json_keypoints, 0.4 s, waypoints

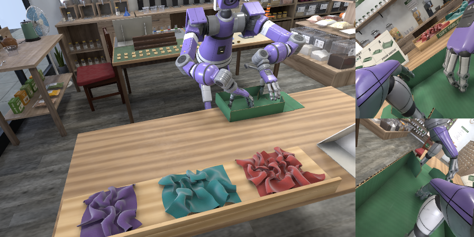R 564 -66 15, 0 3 -100, -5 100 3, 96, tips 15 -11 123, 21 106 124, 4 106 125, -12 107 121. L 565 86 59, 25 1 -97, -97 -4 -25, 96, tips 15 11 123, 22 -105 124, 4 -106 126, -13 -107 122. Base. Camera 1518 -514 658, -82 9 -57, 16 98 -7
{"right": {"points": [563.4, -69.3, 134.9, 566.8, -124.0, 13.4, 561.2, -8.1, 16.5], "thumb": [15.4, -10.6, 122.9], "index": [21.3, 105.6, 124.2], "middle": [4.1, 106.5, 124.9], "ring": [-12.4, 107.0, 121.5]}, "left": {"points": [534.9, 84.5, 174.9, 508.7, 83.3, 44.3, 620.9, 87.8, 73.2], "thumb": [15.0, 10.8, 123.5], "index": [21.6, -105.3, 124.2], "middle": [3.8, -106.4, 125.6], "ring": [-13.0, -107.3, 121.8]}, "base": [0.0, 0.0, 0.000]}

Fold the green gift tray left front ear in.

{"right": {"points": [563.9, -68.3, 126.6, 566.3, -124.6, 5.8, 561.1, -8.7, 7.4], "thumb": [15.9, -7.9, 123.4], "index": [21.2, 105.8, 124.6], "middle": [2.1, 105.5, 126.9], "ring": [-12.3, 106.5, 121.3]}, "left": {"points": [534.4, 82.4, 173.6, 507.4, 81.1, 43.1, 619.8, 85.7, 71.4], "thumb": [15.9, 12.4, 123.4], "index": [20.7, -105.7, 124.2], "middle": [3.8, -106.3, 125.6]}, "base": [0.1, 0.0, 0.000]}
